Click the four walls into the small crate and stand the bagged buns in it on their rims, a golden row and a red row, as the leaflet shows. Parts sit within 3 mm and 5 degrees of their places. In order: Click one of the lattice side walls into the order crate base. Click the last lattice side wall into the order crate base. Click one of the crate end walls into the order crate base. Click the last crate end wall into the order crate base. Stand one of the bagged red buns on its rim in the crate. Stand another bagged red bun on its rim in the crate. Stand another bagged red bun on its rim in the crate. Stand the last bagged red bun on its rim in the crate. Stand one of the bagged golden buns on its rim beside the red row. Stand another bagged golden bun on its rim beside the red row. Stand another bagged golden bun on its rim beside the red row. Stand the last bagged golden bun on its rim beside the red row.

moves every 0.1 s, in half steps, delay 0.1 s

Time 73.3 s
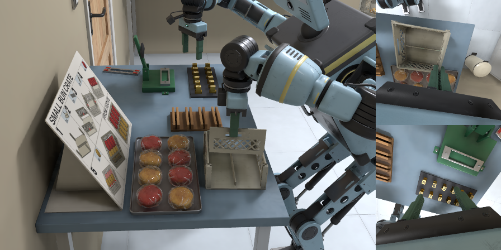C530 R507652638500600500443500582075e540612706 L531647488500600500496500400003e599613459

L500518500
hold
L499500502
hold
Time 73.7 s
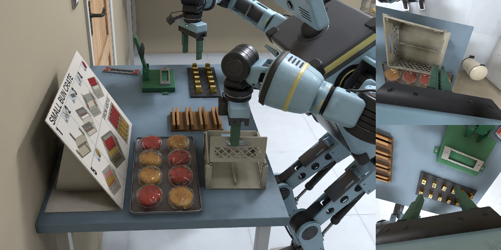C530 R507652638500600500443500582075e540612706 L531650486500600500500500400003e600615458

hold
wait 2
L502508501
L504516502
L502518501
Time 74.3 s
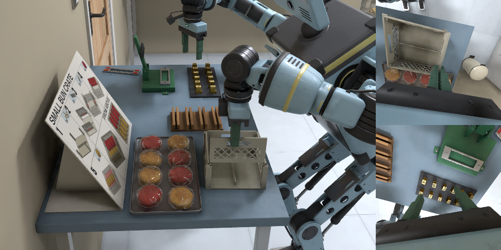C530 R507652638500600500443500582075e540612706 L531651486500600500500500400003e600615458

L500520500
L500532500
L502544501
L502554501
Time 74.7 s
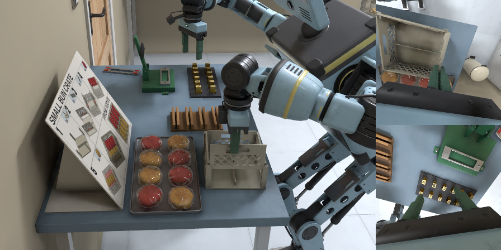C530 R507652638500600500443500582075e540612706 L532657486500600500500500400003e601617457

L500558500
L500550500
L502536501
L502524501
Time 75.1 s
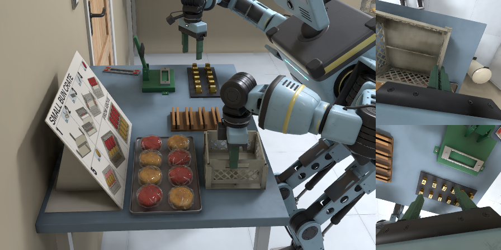C530 R507652638500600500443500582075e540612706 L532669486500600500500500400003e601622455

L502518501
L500510500
hold
L500502500
L500496500e501488503
